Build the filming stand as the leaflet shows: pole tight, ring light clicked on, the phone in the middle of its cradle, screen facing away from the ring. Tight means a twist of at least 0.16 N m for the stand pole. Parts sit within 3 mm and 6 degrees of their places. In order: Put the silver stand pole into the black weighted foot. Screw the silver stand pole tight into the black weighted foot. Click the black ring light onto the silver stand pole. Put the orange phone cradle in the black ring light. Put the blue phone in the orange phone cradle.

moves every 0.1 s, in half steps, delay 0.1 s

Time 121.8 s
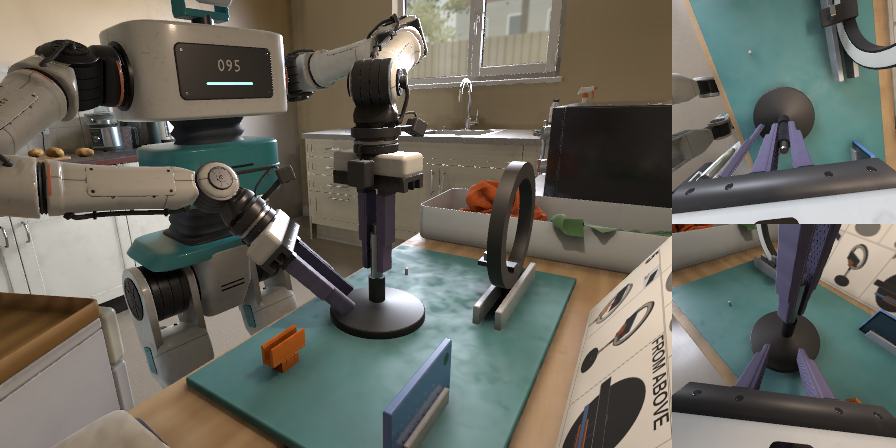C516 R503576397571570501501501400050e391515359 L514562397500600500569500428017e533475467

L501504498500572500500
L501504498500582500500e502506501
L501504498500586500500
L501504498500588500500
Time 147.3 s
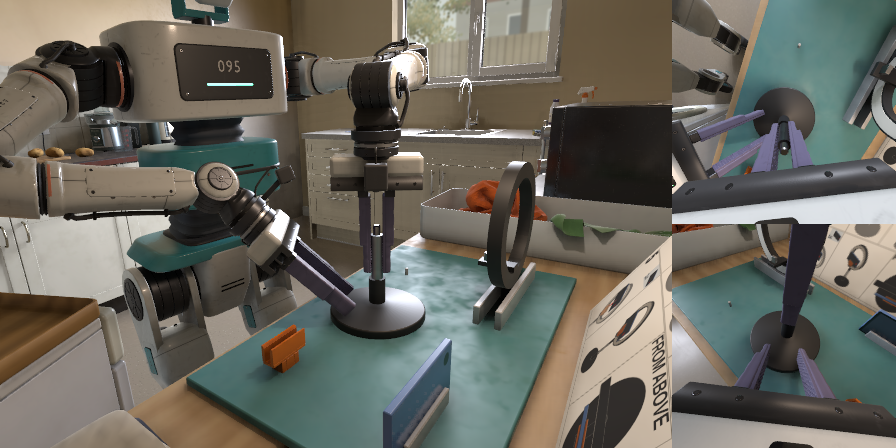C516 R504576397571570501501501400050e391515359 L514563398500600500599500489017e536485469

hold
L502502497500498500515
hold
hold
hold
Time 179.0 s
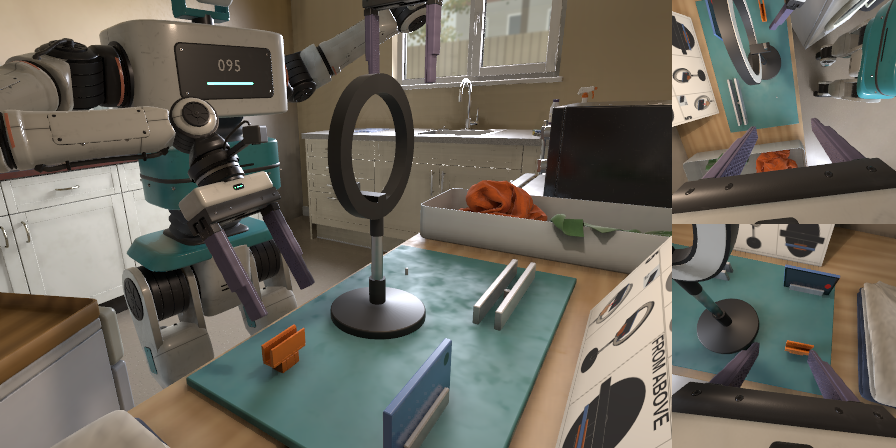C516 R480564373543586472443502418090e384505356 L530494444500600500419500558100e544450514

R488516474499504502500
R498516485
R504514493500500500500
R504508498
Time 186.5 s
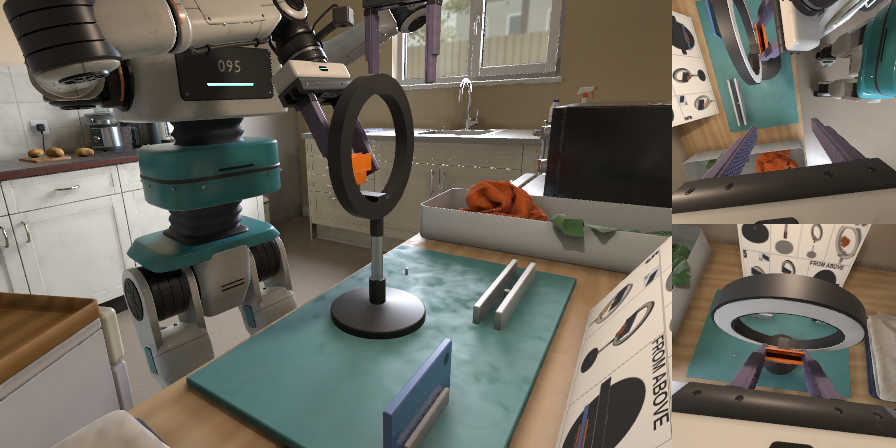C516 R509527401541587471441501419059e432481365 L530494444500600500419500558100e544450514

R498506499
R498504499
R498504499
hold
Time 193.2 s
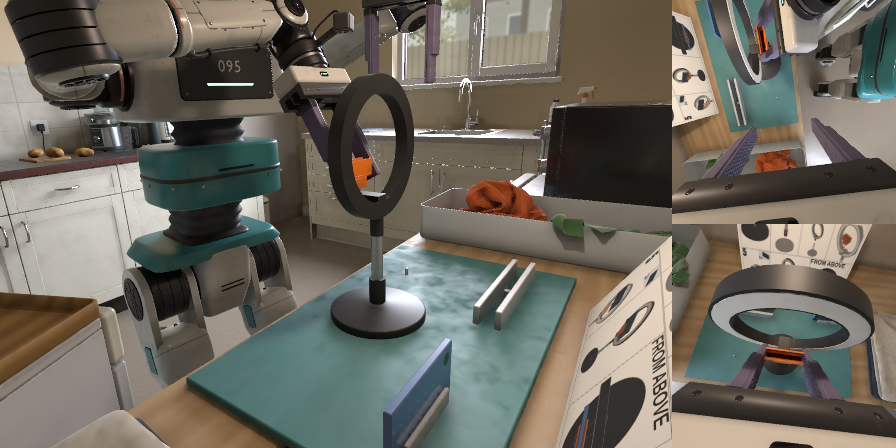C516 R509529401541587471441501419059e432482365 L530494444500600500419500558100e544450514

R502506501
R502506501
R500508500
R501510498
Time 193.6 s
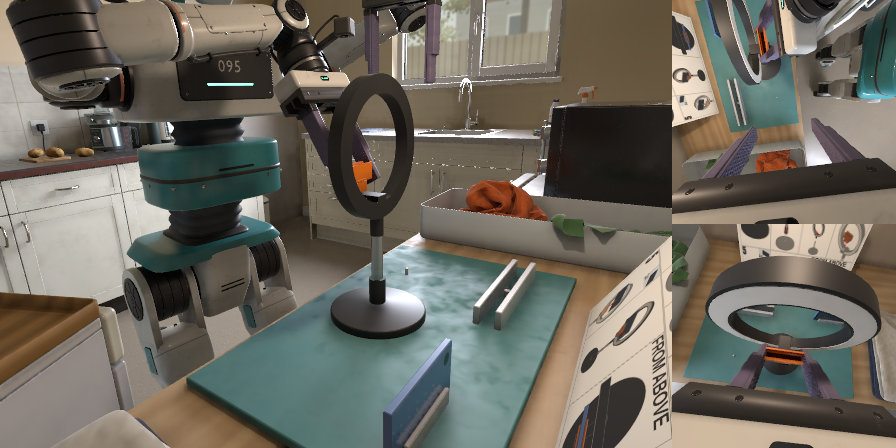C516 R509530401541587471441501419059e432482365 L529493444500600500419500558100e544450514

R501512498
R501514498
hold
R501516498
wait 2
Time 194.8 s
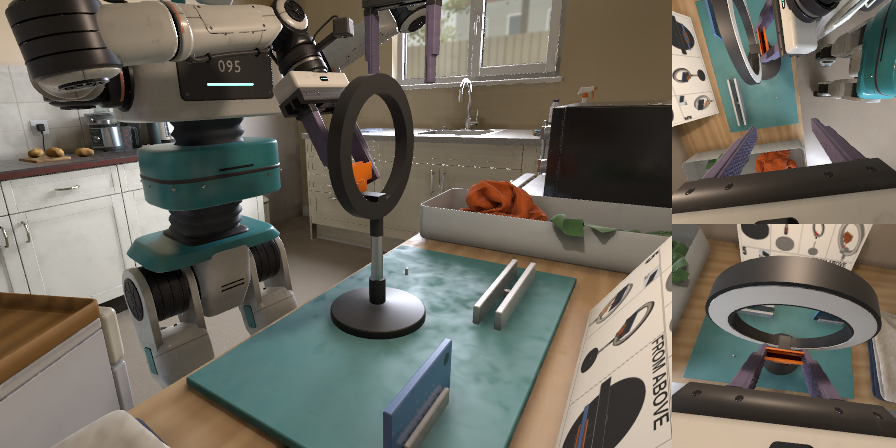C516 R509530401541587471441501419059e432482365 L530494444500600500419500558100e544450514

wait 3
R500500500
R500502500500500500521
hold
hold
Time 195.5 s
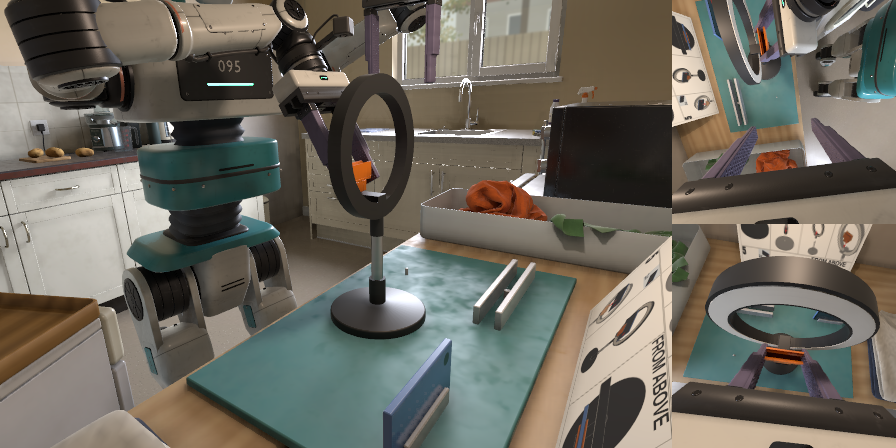C516 R509530401541587471441501419059e432482365 L529493444500600500419500558100e544450514

hold
hold
hold
R499500502
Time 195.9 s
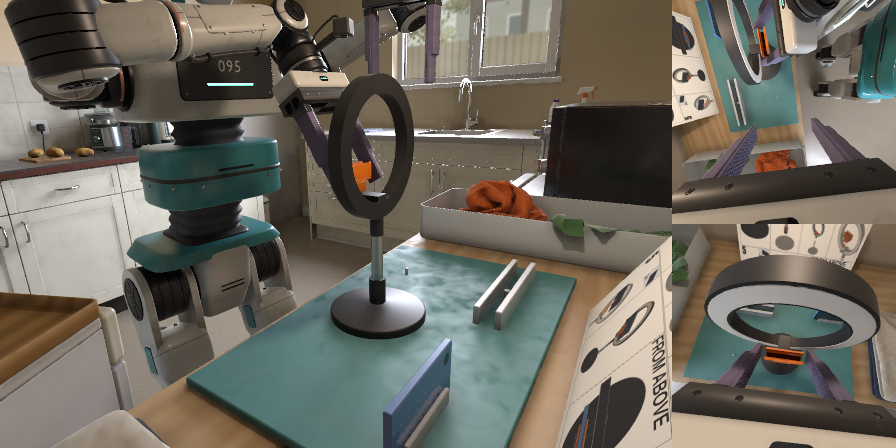C516 R509530401541587471441501419080e432482365 L529494444500600500419500558100e544450514

R498494503
R496488507
R490478508
R485470509
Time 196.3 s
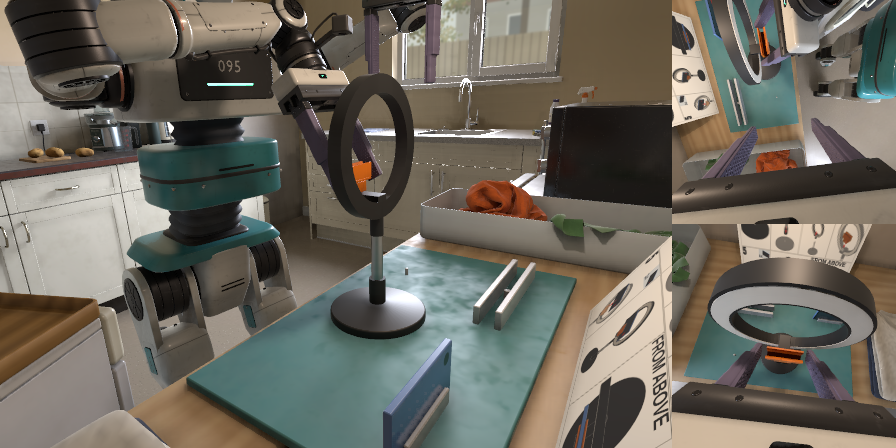C516 R508529402541587471441501419080e432480365 L530494444500600500419500558100e544450514

R479462508
R472458503502504501500e489466498
R464462489506514502500e473456490
R458474476509524501500e464452489
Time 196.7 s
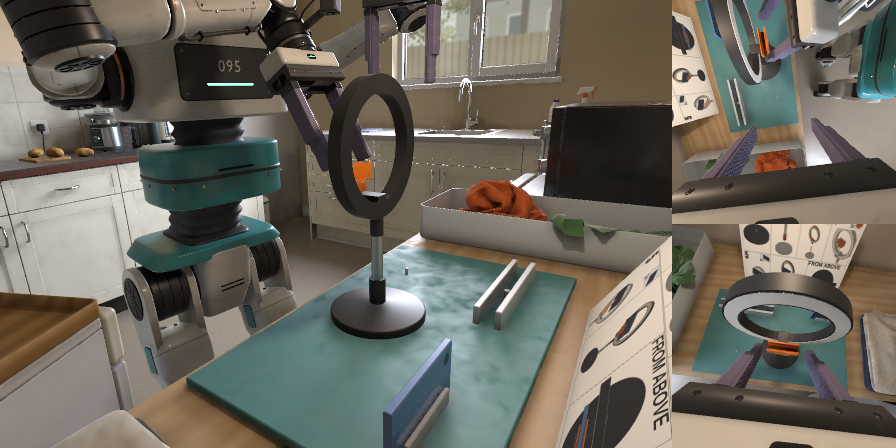C516 R503520403540587471439502421080e429473364 L530493444500600500419500558100e544450514

R457486463511528502500e456466484
R460492455512528503460e456482484
R461500454511530505500e460498482
R461504454510530504500
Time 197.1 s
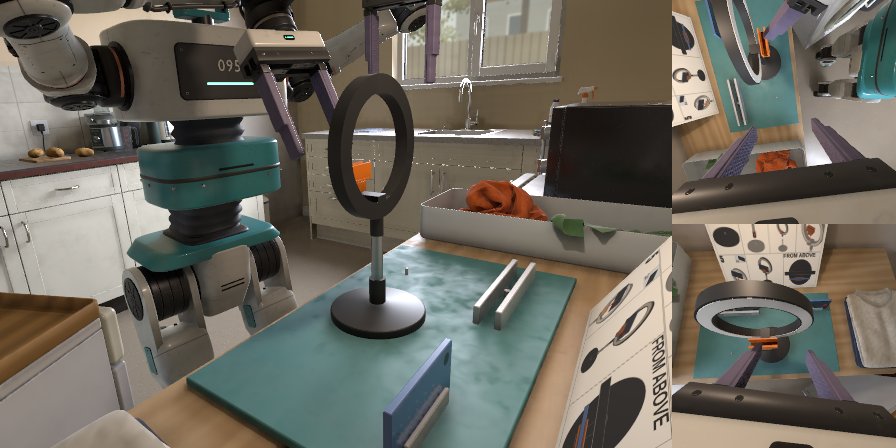C516 R494517395533590471424507436080e419469361 L530494444500600500419500558100e544450514

R462502455511530502500
R463500458511530502500e456494487
R462500455511530502500e454486490
R463500453511530502500e454492490
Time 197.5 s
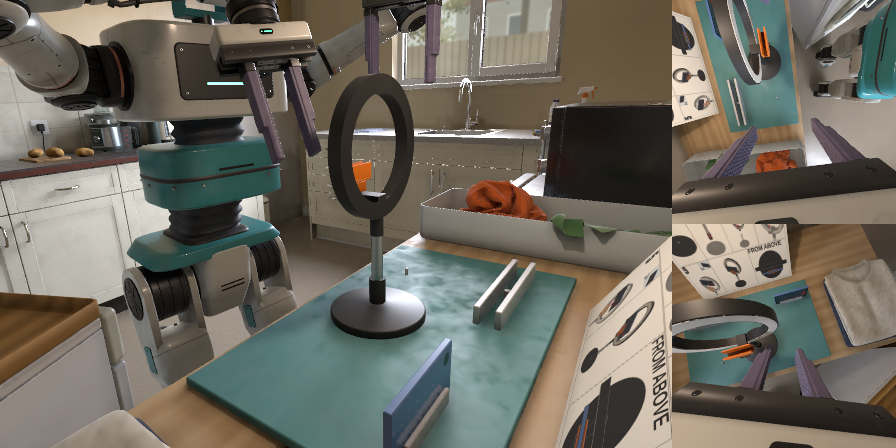C516 R485518385525593472411510455040e410468358 L530494444500600500419500558100e544450514

R465500454511528502500e459500490
R464502456511528502500
R466502460511528502500
R469502466510524504500
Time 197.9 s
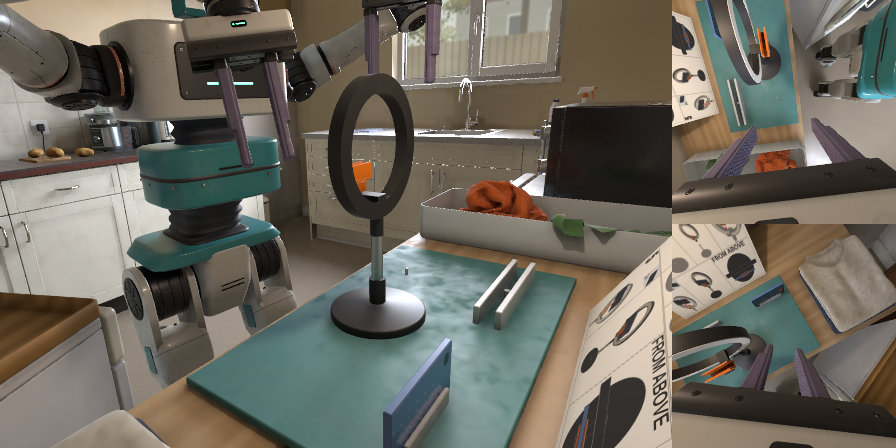C516 R477518375518595475404512476040e401469356 L530494444500600500419500558100e544450514

R477502473508520503500
R481500478504516500500
R486500484502510501500
R490500489502506501500
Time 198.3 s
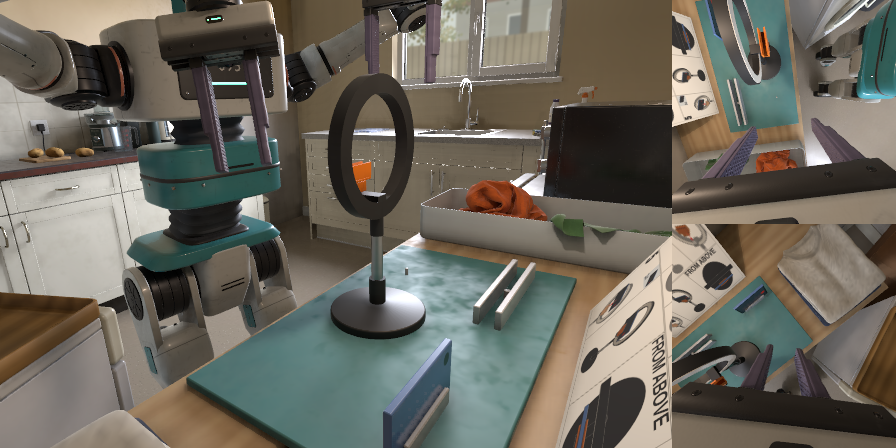C516 R472518370514596478401512491040e397471355 L530494444500600500419500558100e544450514

R494500494502504501500
hold
hold
hold
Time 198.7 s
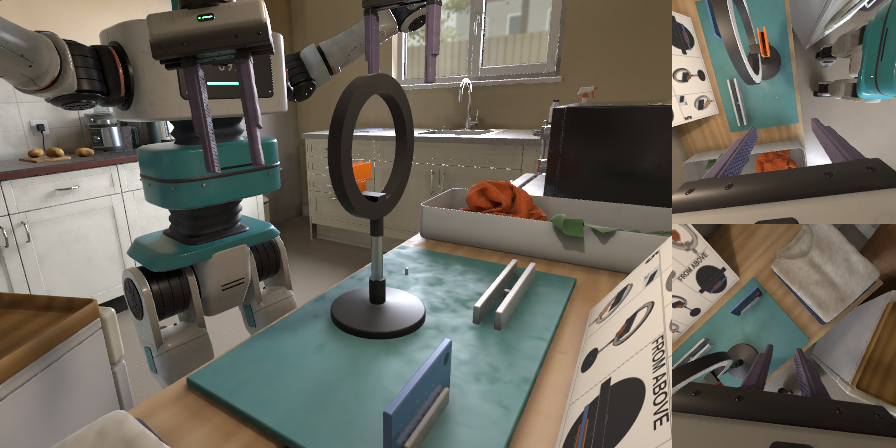C516 R471518369513597478401512493040e396471355 L530494444500600500419500558100e544450514

B504500500
B516500500
B530500500
B537500500
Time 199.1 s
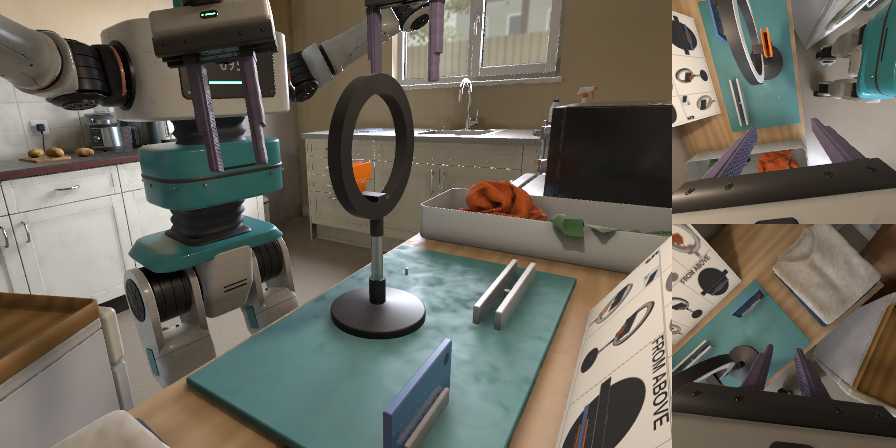C516 R475518365513597478401512493040e400471351 L533493440500600500419500558100e549450510

B532500500
B517500500
hold
hold
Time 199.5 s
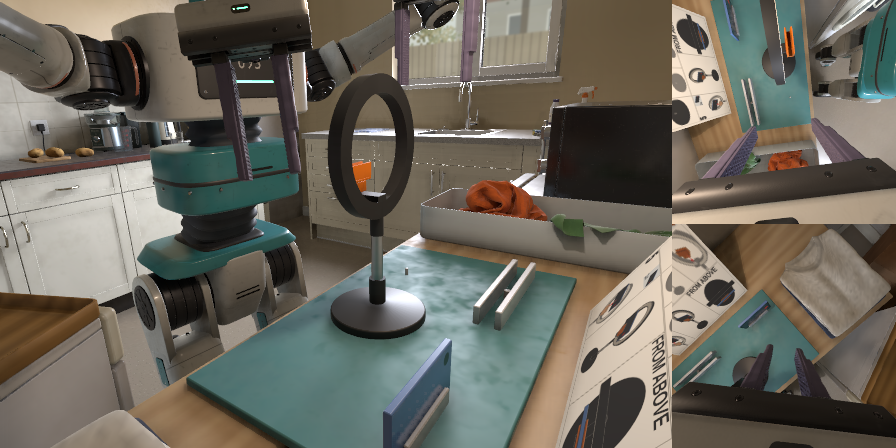C516 R483518358513597478401511493040e407471344 L541494433500600501419499558100e555450503

R499498502
hold
hold
hold
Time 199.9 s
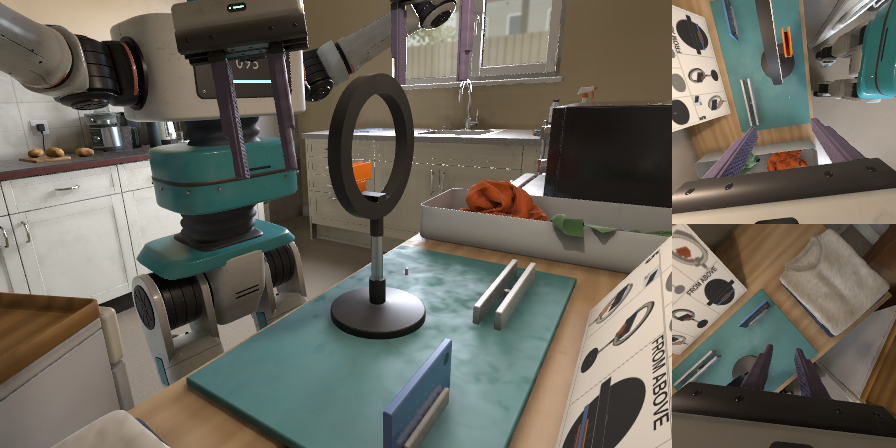C516 R482518358513597478401512493040e407471345 L540494433500600500419500558100e555450504

R505504496
R514510490
R522520483500502500500
R530526479502504501500
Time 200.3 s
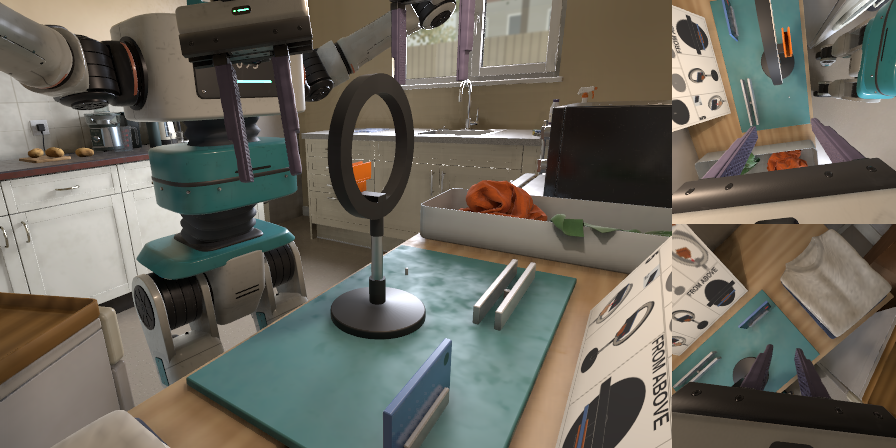C516 R485520356513597478401511493040e408472345 L540494433500600500419500558100e555450504

R539532475504514500500
R546534472509524501500
R547536471511528502500
R547538471509528501500
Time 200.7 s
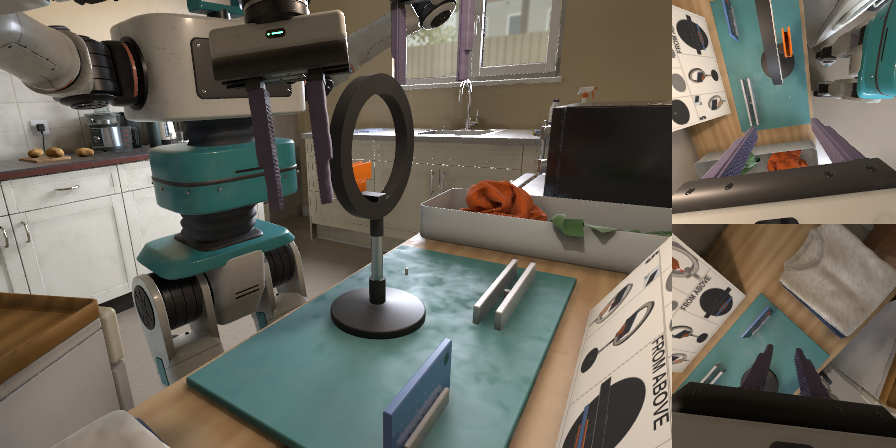C516 R494527350508598483401510509040e417475345 L540494433500600500419500558100e555450504

R547540471510528499500
R548540469510528499500
R550540465509528501500
R549540464509528501500
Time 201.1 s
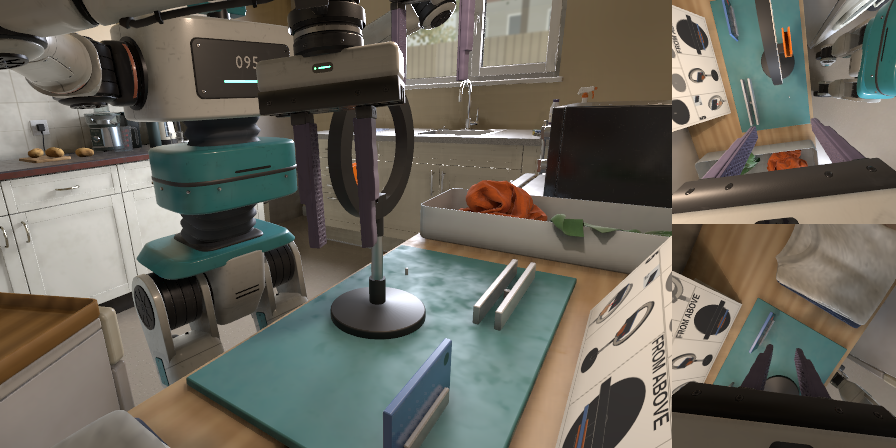C516 R504536343504599489405507531040e428479348 L540494433500600500419500558100e555450504

R547540466509528501500
R548542469507528500500
R547548475507528500500
R545552481510526499500
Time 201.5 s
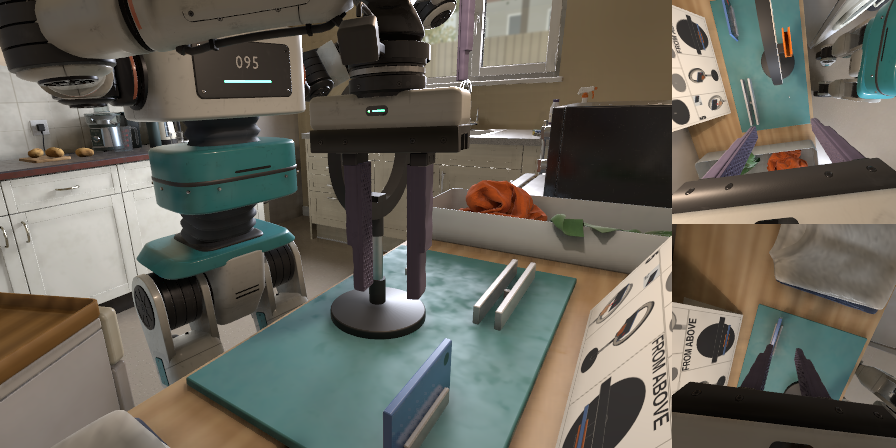C516 R514546337501600496414502551040e441483354 L540494433500600500419500558100e555450504

R533556493507520500500
R519554500503512499500
R511548505
R506540506
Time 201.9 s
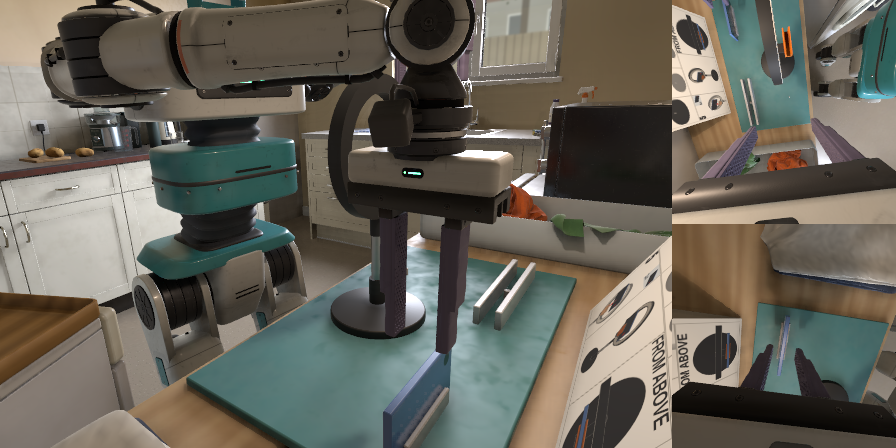C516 R519557336500600500420500559040e448489358 L540494433500600500419500558100e555450504

R504528505
R502518504
hold
hold
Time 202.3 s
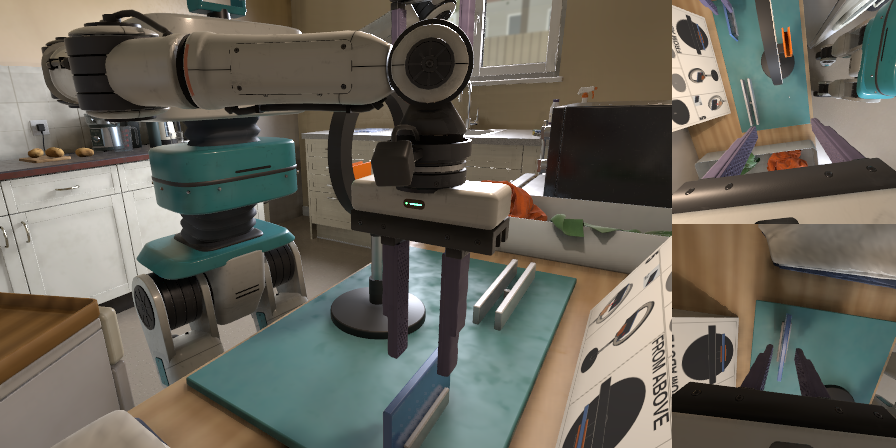C516 R520562337500600500419500559040e448491358 L540494433500600500419500558100e555450504

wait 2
R500500500
R500508500
R500520500
R500530500
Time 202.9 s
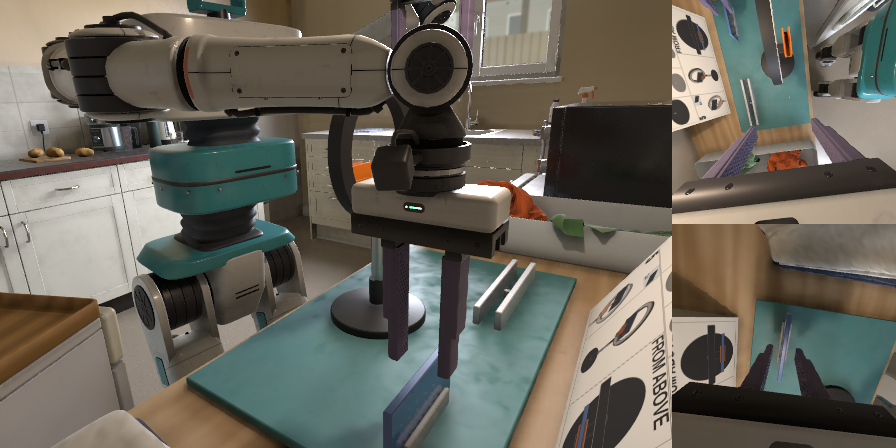C516 R520564337501600500419500559040e448492359 L540494434500600500419500558100e555450504

R500536500
R502536501
R500530500
R500520500
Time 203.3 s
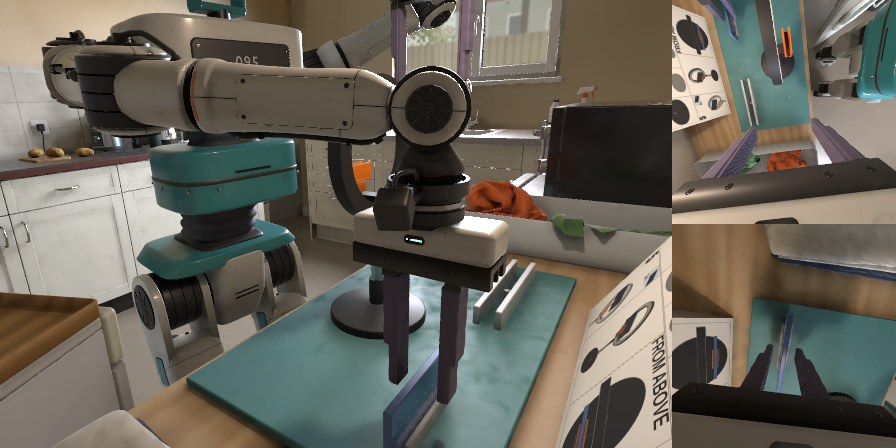C516 R520571337500600500419500559040e449495360 L540494433500600500419500558100e555450504

R500510500
hold
hold
R500498500500500500460
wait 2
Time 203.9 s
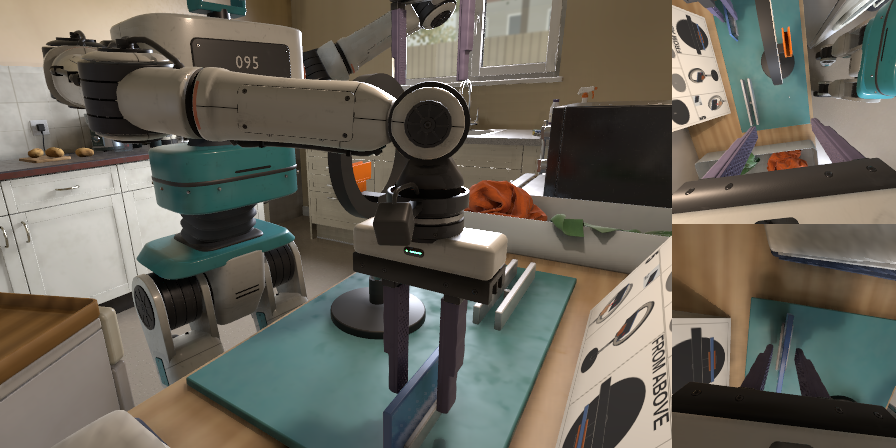C516 R520572337501600500419500559040e449496360 L540494433500600500419500558100e555450504

hold
hold
hold
hold
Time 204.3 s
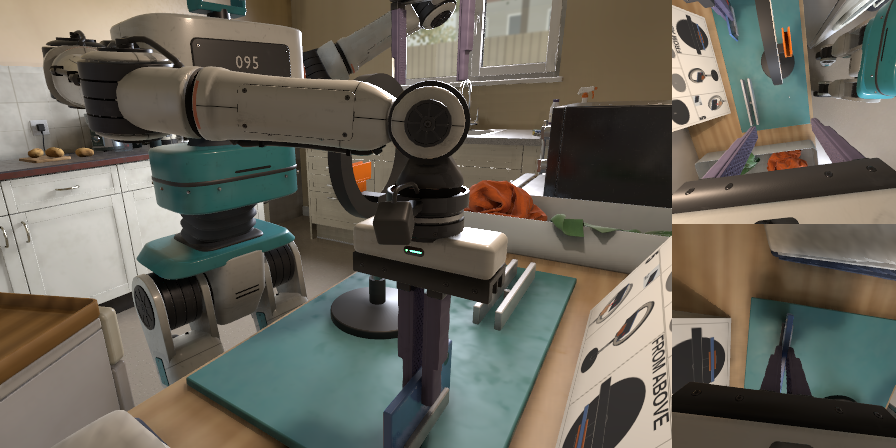C516 R520572337501600500419500559008e449496360 L540494434500600500419500558100e555450504

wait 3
R500496500
R500488500
R500478500
R500472500
R497464501
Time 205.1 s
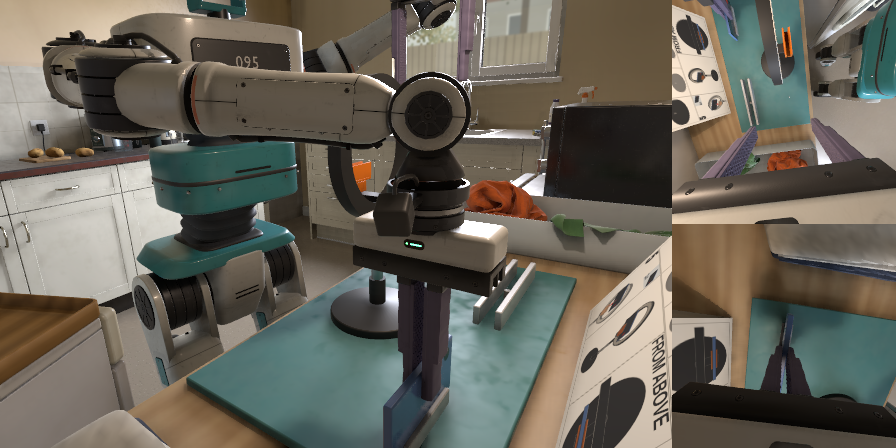C516 R520569337501600500419500559008e448494359 L540494433500600500419500558100e555450504

R494456501
R487450506
R476448511
R464446515
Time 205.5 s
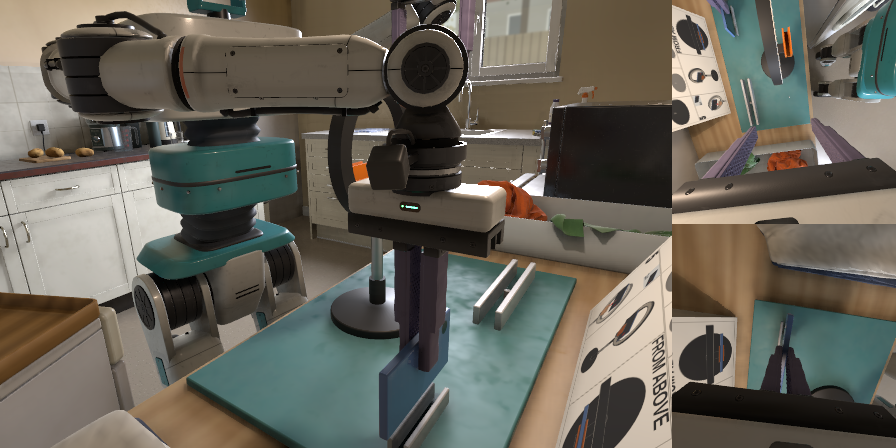C516 R518560338501600499419501559008e443489355 L540494433500600500419500558100e555450504

R454448521
R448450522
R448452522
R450450523
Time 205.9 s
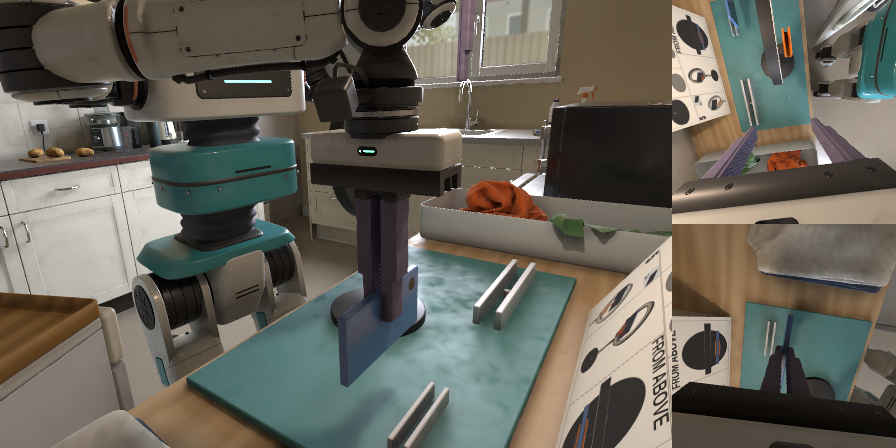C516 R508548342501600499419501559008e431485349 L540494433500600500419500558100e555450504

R451450526
R451448526
R451448526
R452448524
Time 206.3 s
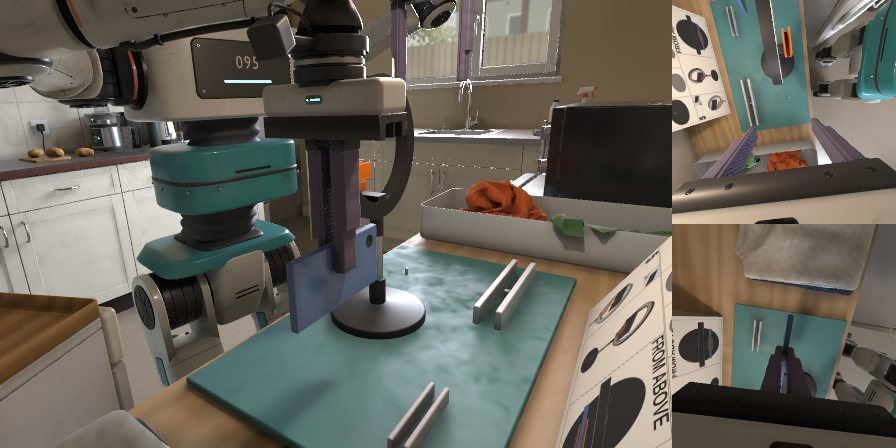C516 R497537348501600499419501559008e421481346 L540494433500600500419500558100e555450504

R452450527
R450448530
R451448533e459462498
R451450533e460456500
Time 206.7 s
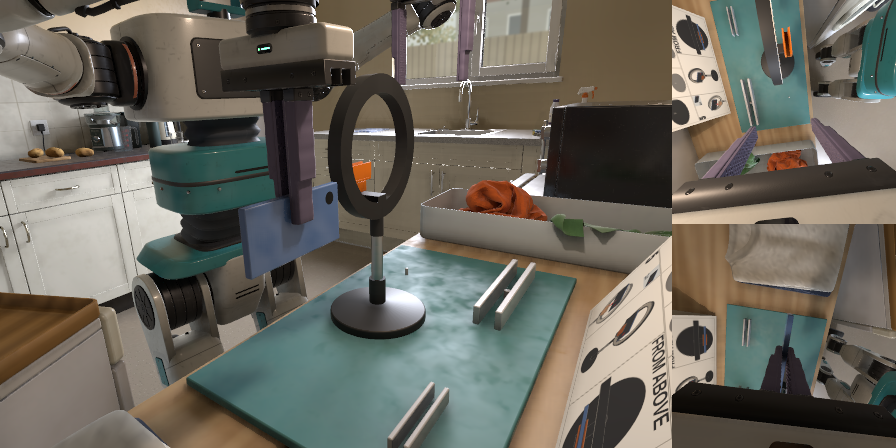C516 R487526354501600499419501559008e412475344 L540494433500600500419500558100e555450504

R453452534e461464502
R453454537e466462505
R459454538e470462507
R476458546e490468508
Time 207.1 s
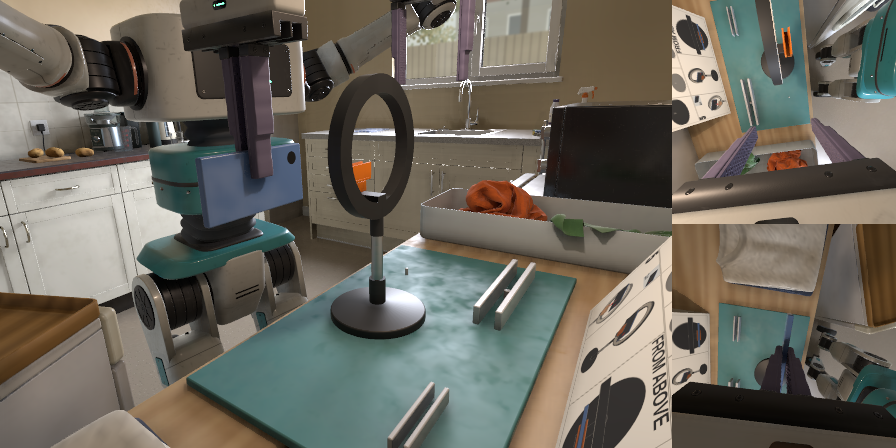C516 R476516361501600499419501559008e404467345 L540494433500600500419500558100e555450504

R495462556e510464511
R518474561e529460514
R534486562e544464516
R544492561
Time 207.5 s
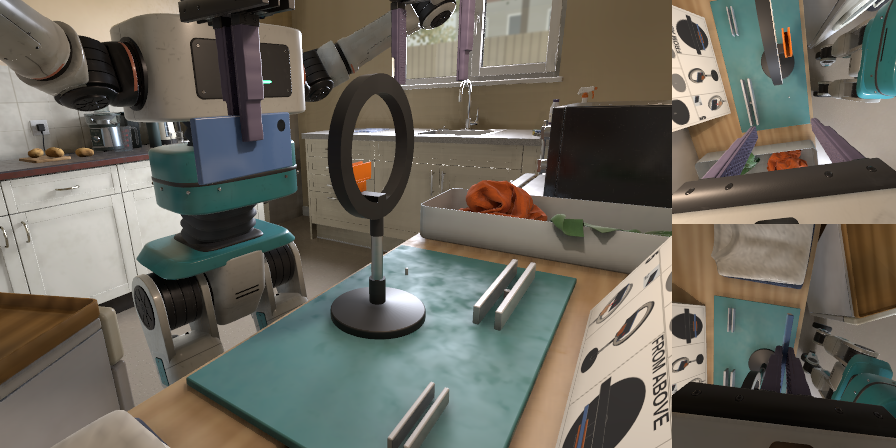C516 R477509373500600500419501559008e410459348 L540493433500600500419500558100e555450504

R546492558
R546494558
R545494559
R544494558
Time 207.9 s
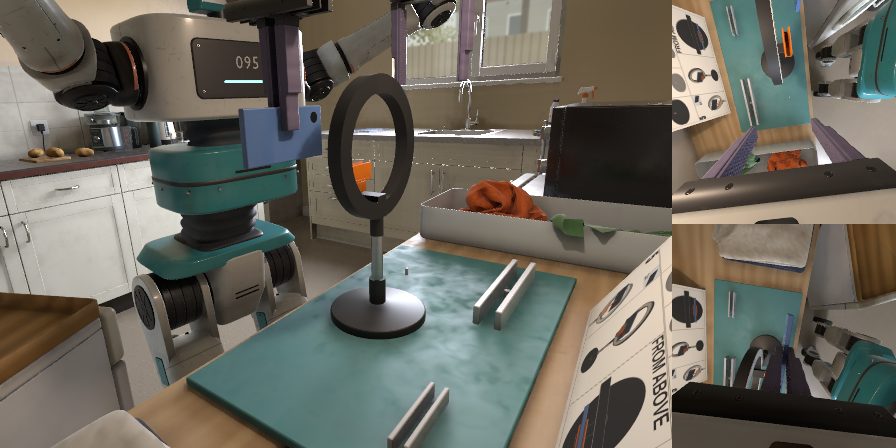C516 R487508386500600500419500559008e424455353 L540494433500600500419500558100e555450503

R541494554
R540494549
R540492542
R540496535e537486528
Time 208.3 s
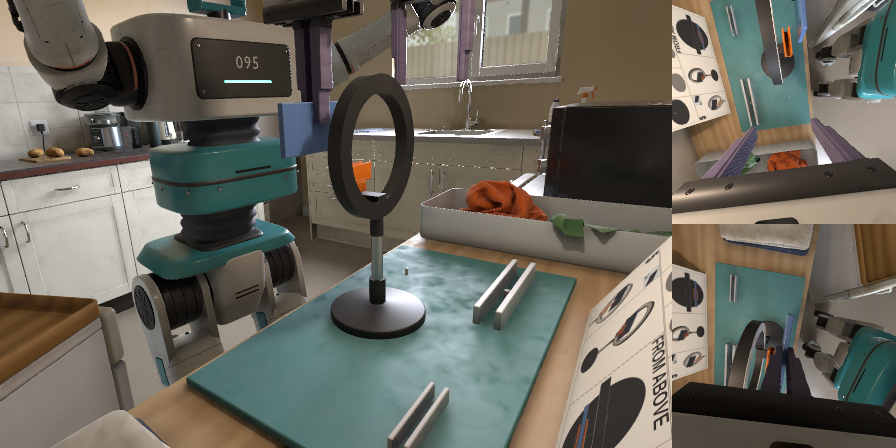C516 R496507398500600500419500559008e435453359 L540494433500600500419500558100e555450503

R538500526
R534504514
R532508506
R523514501
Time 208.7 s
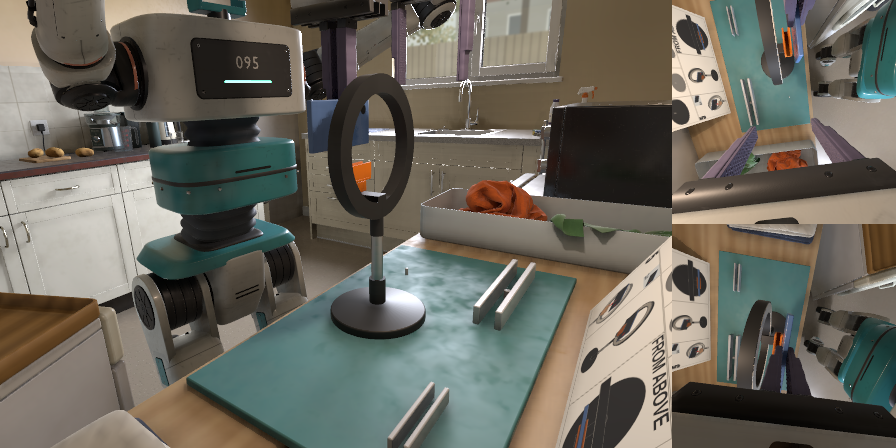C516 R504507402500600500419500559008e442452363 L540494434500600500419500558100e555450504

R514518500
R506516502
R501512503
hold
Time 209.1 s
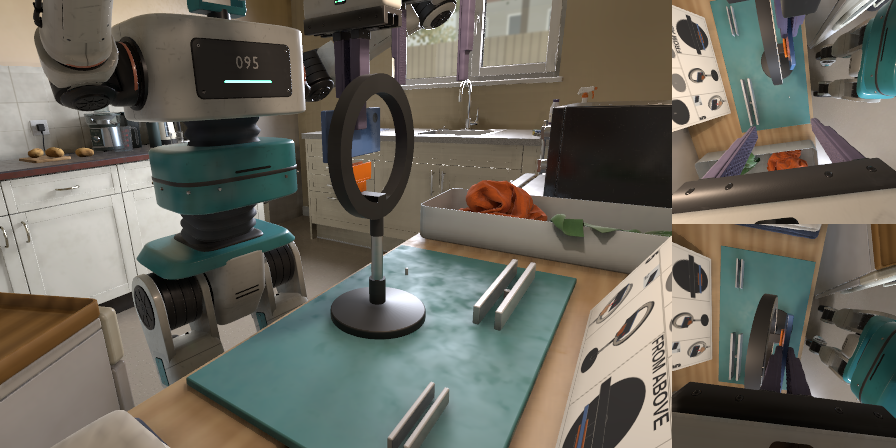C516 R507511402500600500419500559008e443454363 L540494433500600500419500558100e555450504

hold
hold
R501500498
R502502497
R501504498
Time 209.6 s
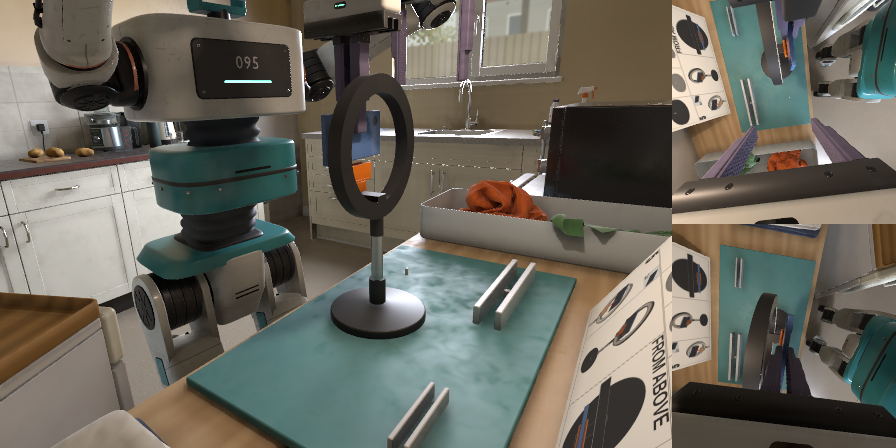C516 R507512402501600500419500559008e443454363 L540494433500600500419500558100e555450504

R501504498
R500506500
R500506500
R500506500
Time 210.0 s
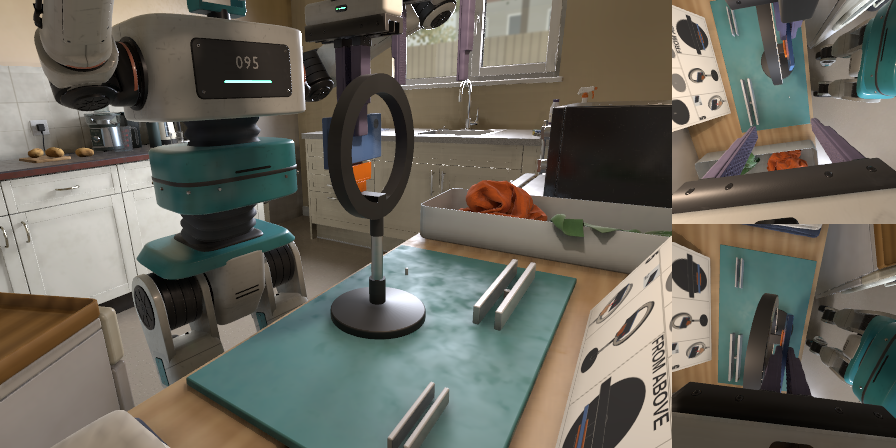C516 R507513402501600500419500559008e443454363 L540494433500600500419500558100e555450504

R502506501
R500506500
R500506500
R500506500
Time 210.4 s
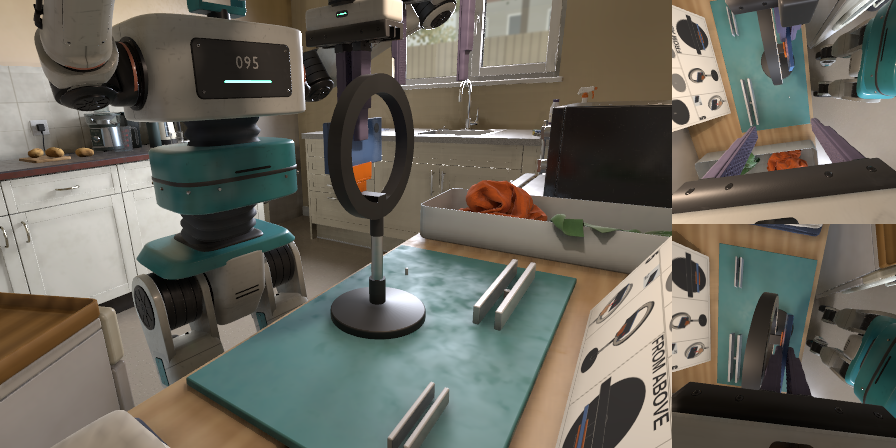C516 R507514402501600500419500559008e443455363 L540494433500600500419500558100e555450504

R500504500
R500502500
R500502500
hold
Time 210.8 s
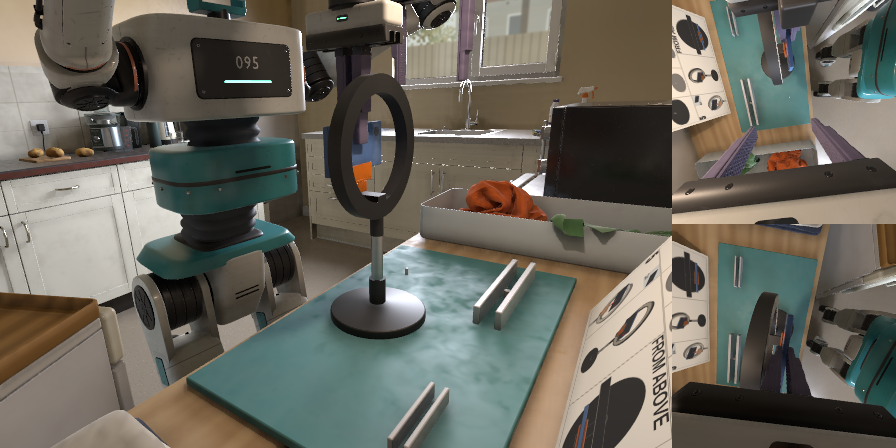C516 R507515402500600500419500559008e443456363 L540494433500600500419500558100e555450504

hold
hold
R499500502
R499502502
hold
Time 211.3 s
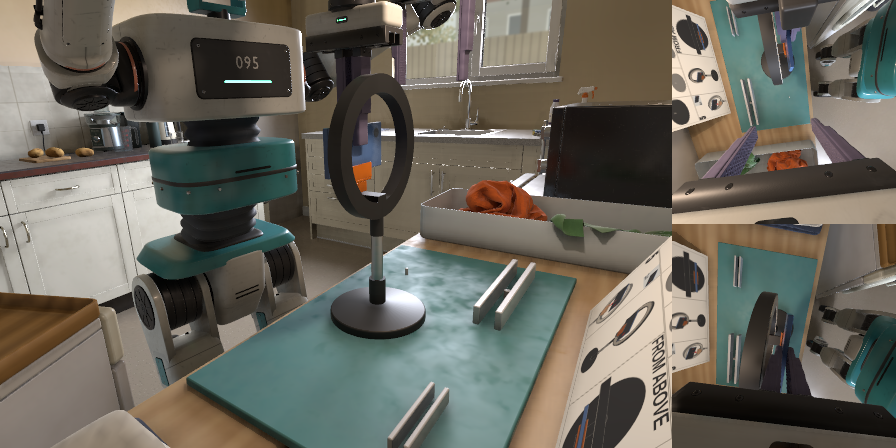C516 R507516402501600500419500559008e443456363 L540494433500600500419500558100e555450504

R500504500
R500506500
R499506502
R499506502
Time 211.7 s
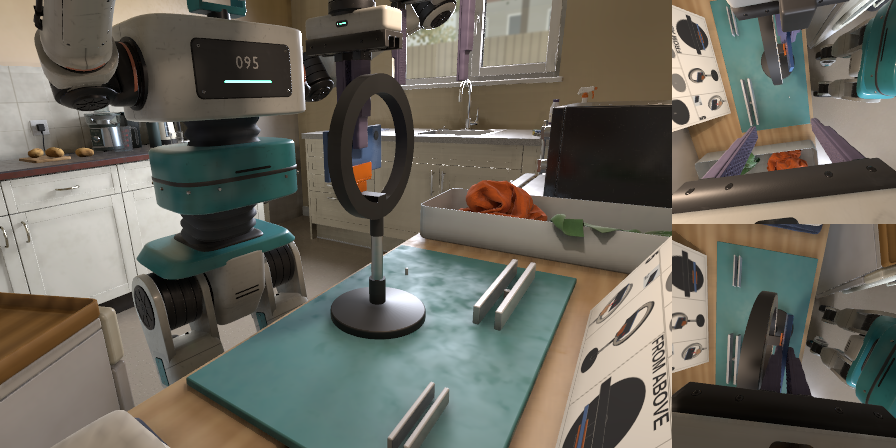C516 R507517402500600500419500559008e444456362 L540494433500600500419500558100e555450504

R500506500
R500504500
R500504500
R500504500
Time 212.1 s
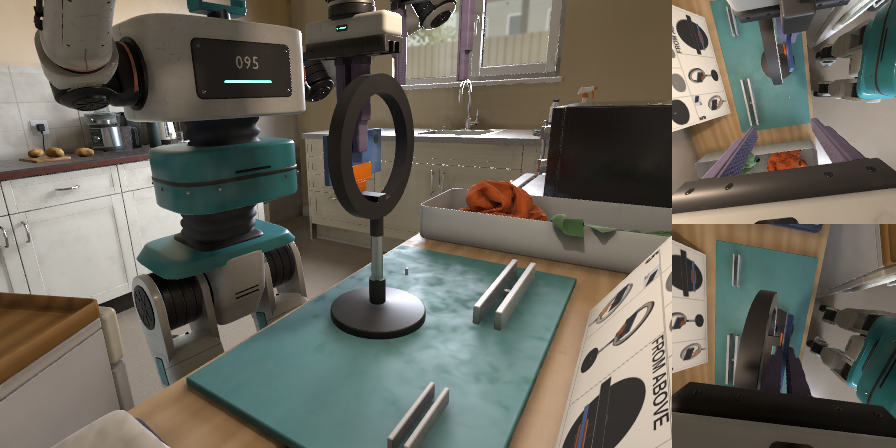C516 R507518402501600500419501559008e444457362 L540494433500600500419500558100e555450504

R500504500
R500506500
hold
hold
R500504500
R500504500500500500515
R500502500500500500506
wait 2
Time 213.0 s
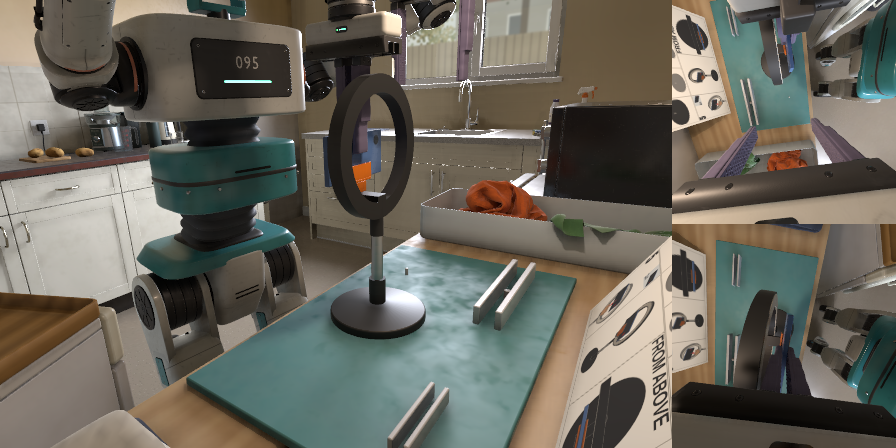C516 R507518403501600500419501559008e444457362 L540494434500600500419500558100e555450504

hold
R501502498
hold
hold
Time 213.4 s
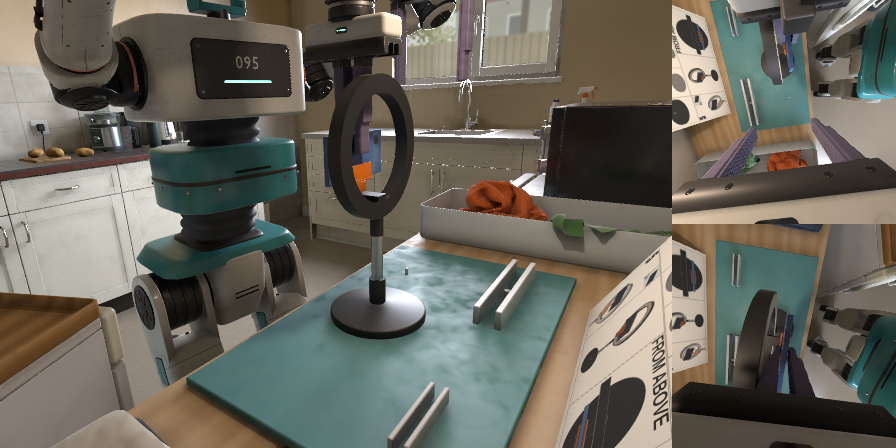C516 R507519402501600500419501559014e444457362 L540494433500600500419500558100e555450504

hold
R500494500
R500486500
R500476500
R499468502
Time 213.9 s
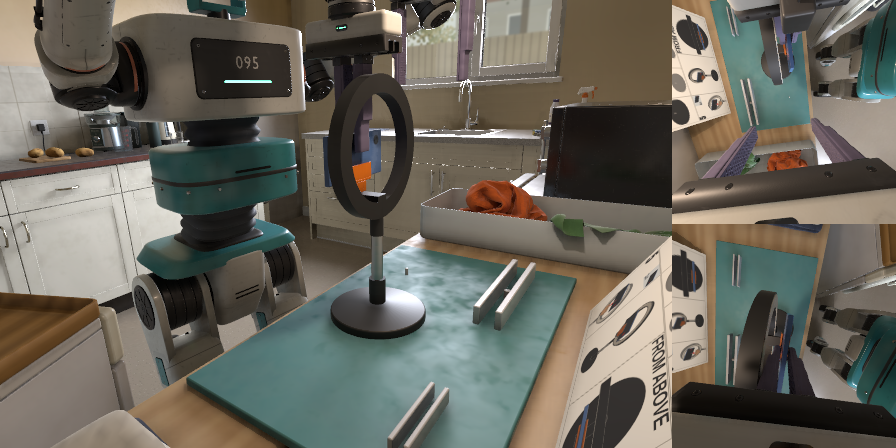C516 R507517402501600500419500559014e443456362 L540494433500600500419500558100e555450504

R499458502
R494454501
R481458507
R468466513
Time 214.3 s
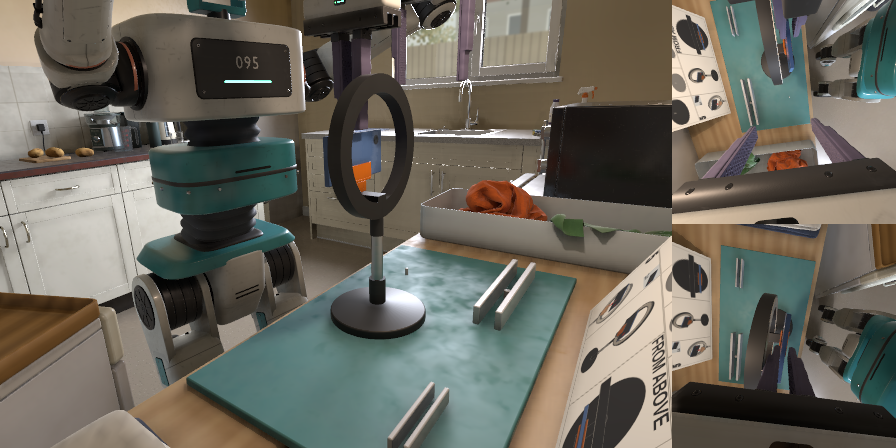C516 R506508403501600500419501559014e442452364 L540494434500600500419500558100e555450504

R459480517
R453490515
R449496510
R448498503
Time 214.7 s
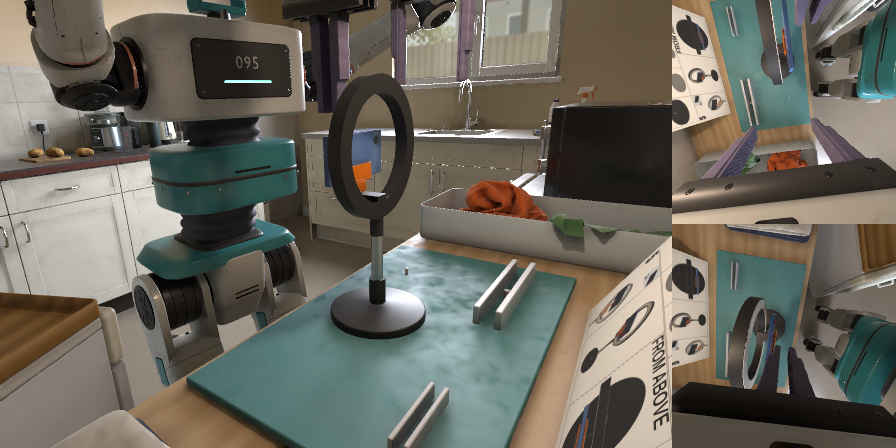C516 R497504406501600500419501559014e436450361 L540494434500600500419500558100e555450504

R451498488e458496481
R454500471
R456500465
R457502463
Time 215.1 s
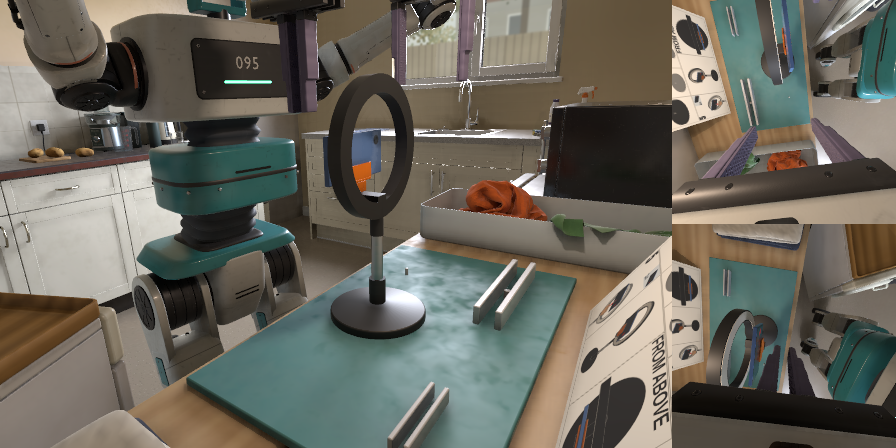C516 R486504402501600500419501559014e426450356 L540494434500600500419500558100e555450504

R458502462
R460502463
R461500464
R461500464
